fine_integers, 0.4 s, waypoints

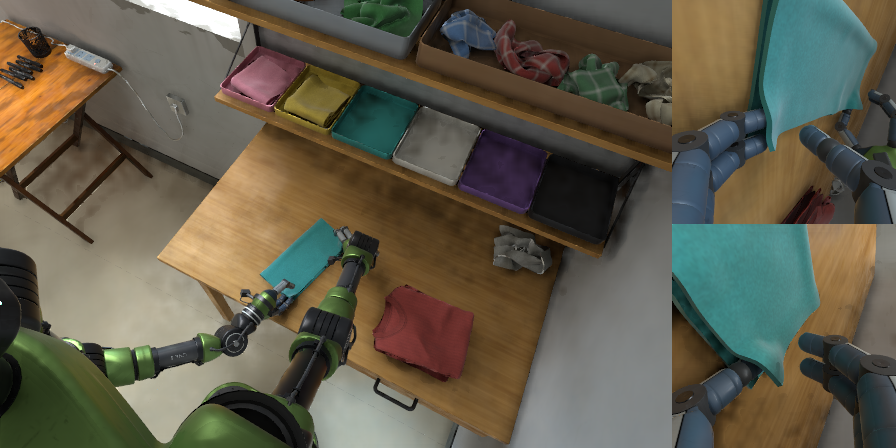R 717 -31 793, 51 62 -60, 35 49 80, 24, tips 0 -21 145, 12 20 147, -12 20 147. L 480 27 794, 74 -17 -65, 66 -4 75, 24, tips 0 21 145, 12 -20 146, -12 -20 147. Base. Camera 120 -305 2017, 45 22 -86, 46 -89 1
71714,-3085,79311,8105,24215,11960,2415,0,-2117,14530,1151,2010,14665,-1152,2007,14675,47961,2655,79353,17655,15721,6249,2416,0,2132,14542,1151,-1983,14638,-1152,-2004,14657,0,0,0

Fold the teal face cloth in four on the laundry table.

70459,-4717,80284,8104,24203,11967,2525,0,-2263,14559,1152,1973,14654,-1152,1973,14665,46005,3158,80396,17629,15723,6236,2457,0,2178,14592,1151,-2034,14643,-1151,-1992,14662,-15,-2,0
